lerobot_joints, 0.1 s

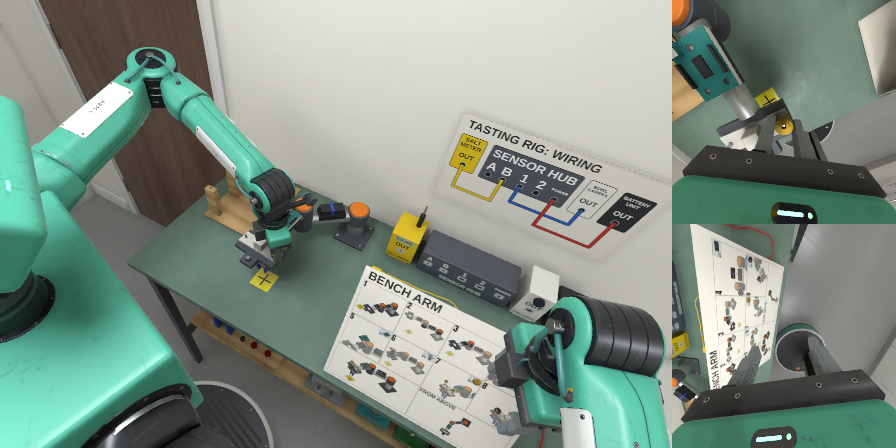R joints 144 79 -122 114 -73 106 -93, 441 -460 367, -1 0 -100, -81 -59 1, 70. L joints 101 28 -106 119 -87 76 -115, 454 58 172, 0 0 -100, -42 -91 0, 25. Torso joints 697. Base. Camera 140 -346 880, 52 39 -76, 69 -72 10
{"right_j1.pos": 143.8, "right_j2.pos": 79.4, "right_j3.pos": -122.3, "right_j4.pos": 113.6, "right_j5.pos": -73.1, "right_j6.pos": 105.7, "right_j7.pos": -92.5, "right_grip.pos": 64, "left_j1.pos": 100.6, "left_j2.pos": 27.9, "left_j3.pos": -105.6, "left_j4.pos": 119.2, "left_j5.pos": -87.2, "left_j6.pos": 76.1, "left_j7.pos": -115.0, "left_grip.pos": 23, "t1.pos": 696.9, "forward.pos": 0.0, "left.pos": 0.0, "turn_left.pos": 0.0}

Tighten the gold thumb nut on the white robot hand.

{"right_j1.pos": 143.8, "right_j2.pos": 79.4, "right_j3.pos": -122.3, "right_j4.pos": 113.6, "right_j5.pos": -73.1, "right_j6.pos": 105.7, "right_j7.pos": -92.5, "right_grip.pos": 64, "left_j1.pos": 100.4, "left_j2.pos": 27.9, "left_j3.pos": -105.3, "left_j4.pos": 119.1, "left_j5.pos": -87.1, "left_j6.pos": 76.4, "left_j7.pos": -120.2, "left_grip.pos": 0, "t1.pos": 696.9, "forward.pos": 0.0, "left.pos": 0.0, "turn_left.pos": 0.0}
